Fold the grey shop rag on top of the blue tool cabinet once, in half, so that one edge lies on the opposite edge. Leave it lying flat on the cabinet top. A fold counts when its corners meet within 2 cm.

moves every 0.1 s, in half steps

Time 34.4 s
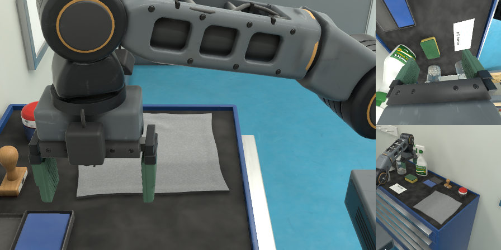C532 R475588357499600500600501499094e551569380

R500500500500500500460
R495500518500490500460e505478511
R489500547500476500460e508462526
R491500570500470500500
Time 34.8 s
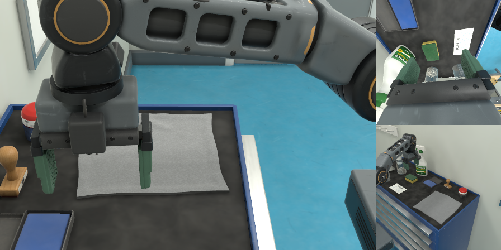C532 R473588364500600500599500510087e552565383

R500504576500470500460
R508504577500470500460
R514506586500468500460
R518510595500466500463
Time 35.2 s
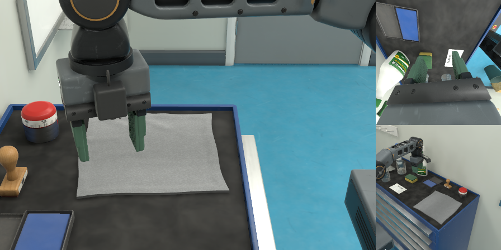C532 R475590382500600500594500534051e558550392

R525510598500466500500
R528512595500466500500
R528514595500464500500
R530514594500464500500
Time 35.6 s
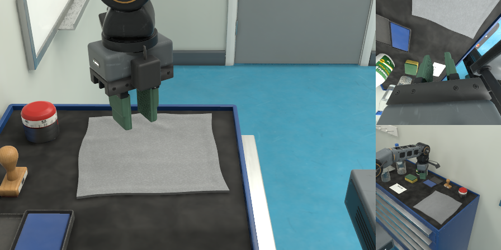C532 R481593403500600500582501558028e565541401

R532514595500464500500
R533516592500464500500
R533518592500464500500
R533518592502464499500
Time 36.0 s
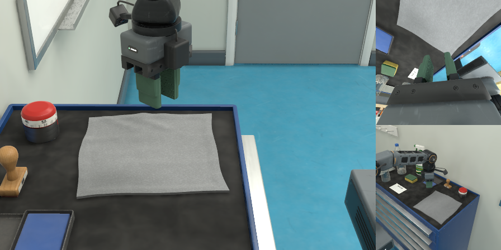C532 R489597424500600499563501578028e571536409

R535520591502464499500
R536522589501464502500
R536526589500464500500
R536528589500464500500
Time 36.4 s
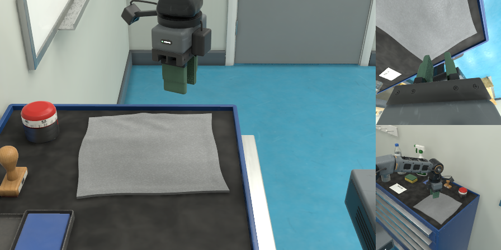C532 R497602443500600499539501592028e575534416

R537532587500464500500
R536536582502464499500
R533540575502464499500
R527544562500466500500
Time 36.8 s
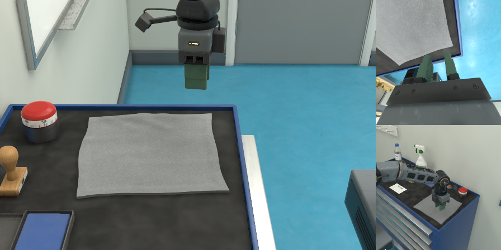C532 R505610461500600500513500599028e576535423

R520544542500466500500
R512538524501466502500
R504522509501478502500
hold
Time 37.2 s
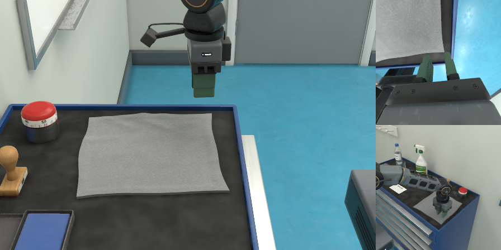C532 R507617465500600500493500600028e576537427

R500500500
hold
R500504500
R501526502
R502552503
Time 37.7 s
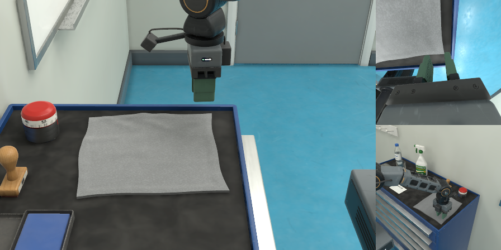C532 R507621465500600500493500600028e575538427

R502560503
R502554503
R501540502
R500528500
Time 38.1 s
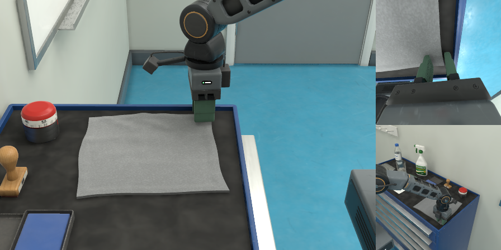C532 R507632466500600500493500600028e572541429

R500514500
hold
hold
R502506499500500497472
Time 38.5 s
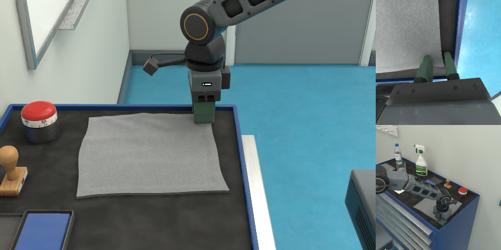C532 R507632466499600500493500600028e572541429

hold
R500506500500500500500
hold
hold
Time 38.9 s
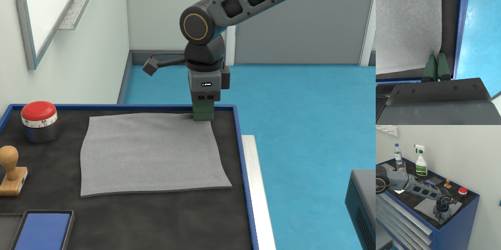C532 R507632466499600499493501600005e572542429

hold
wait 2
R502504499
R503490490
R504472478
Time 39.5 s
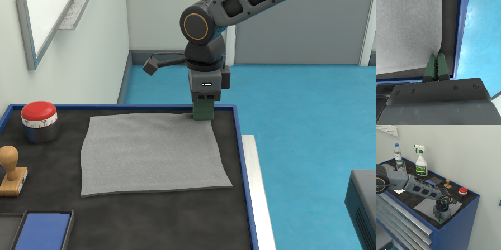C532 R507631465500600500493500600004e572541429

R504458460
R505452448
R507458437
R508466431
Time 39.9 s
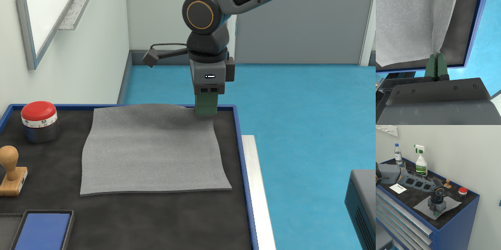C532 R508622454500600500493500600004e577534422

R507474427
R507480427
R508486431
R506492439
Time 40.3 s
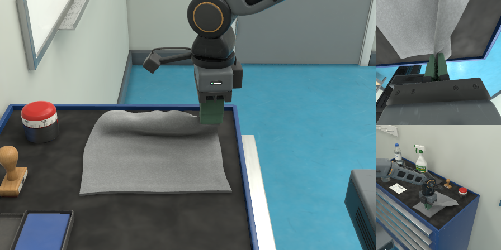C532 R509617438500600500493500600004e582530414

R505498465
R502500489
R500500500
hold
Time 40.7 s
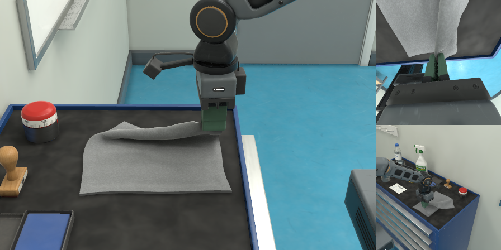C532 R510617434500600500493500600004e583529413

hold
R505502477
R510506451
R511512436
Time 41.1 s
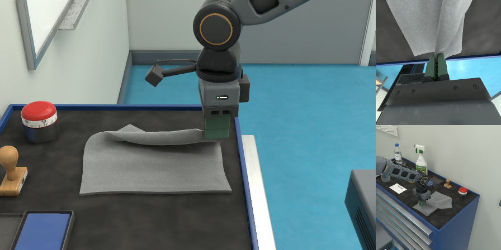C532 R511618427500600500493500600004e584528411

R511522436
R510530444
R508536455
R504536475
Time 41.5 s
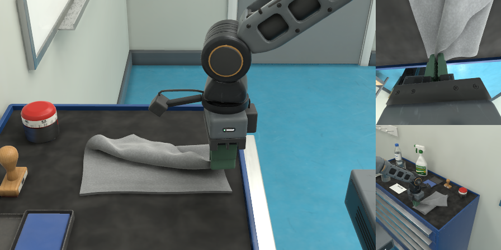C532 R513625416500600500493500600004e583528407

R502530489500500500523
R502516496
hold
R500500500
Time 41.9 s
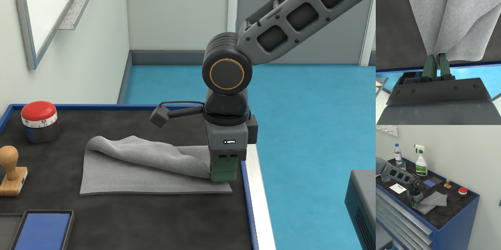C532 R513628415500600500493500600016e581529406

hold
hold
hold
hold
R493470505
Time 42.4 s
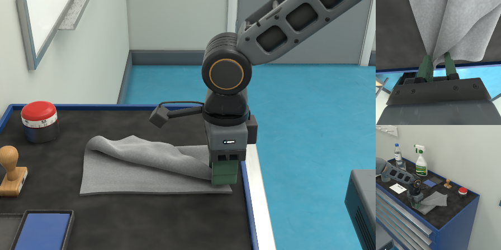C532 R513628415500600500493500600027e581529406

R485442513500502500500
R465432530
R445442546
R425460560
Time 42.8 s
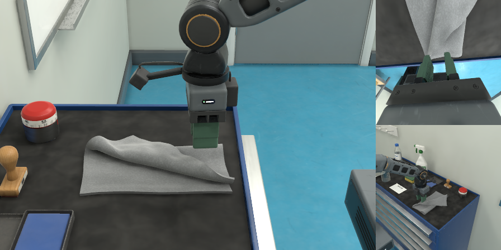C532 R503614423500600500494500600027e581529408

R418478568500502500500
R415498570
R415510570
R420520567
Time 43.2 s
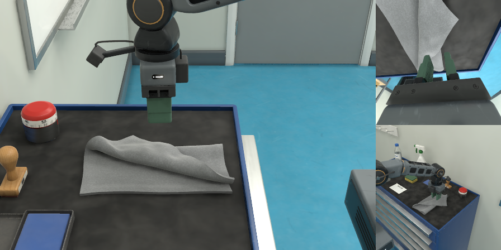C532 R485613438500600500495500600027e566541416

R427526559
R442528546501502502500
R458526534
R478514518
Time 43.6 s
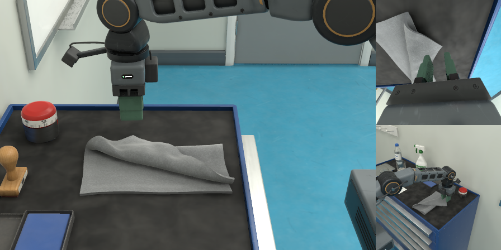C532 R474619447500600500496500600027e555559422

R493506505
hold
R500500500500500500500
hold
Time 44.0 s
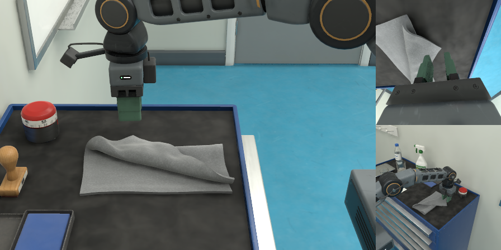C532 R474619448500600500496500600027e554560422

hold
R499524498
R499548498500502500500
R500554500
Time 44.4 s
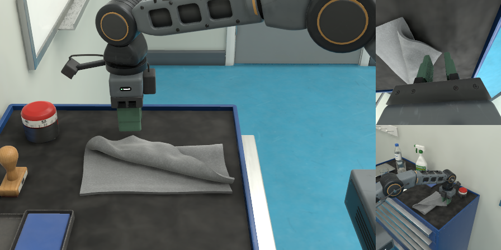C532 R473626447500600500497500600027e553561422

R500546500500502500500
R500536500
R500526500500502500500
R500512500
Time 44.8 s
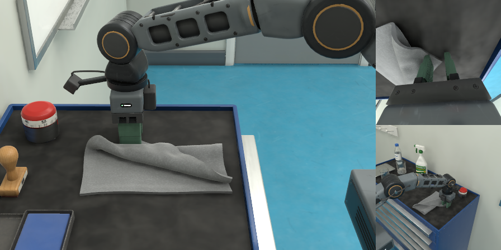C532 R473632447500600500498500600027e552564423

hold
hold
R503508500500500500473
hold
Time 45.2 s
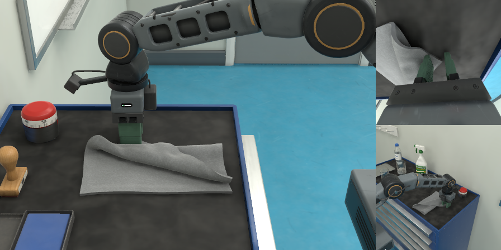C532 R473632447499600499498501600027e552564423

hold
hold
hold
hold
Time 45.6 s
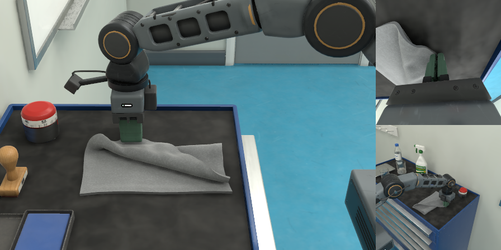C532 R474632447499600499498501600003e553563423

hold
hold
R502494499502506499500
R501470494502518499500
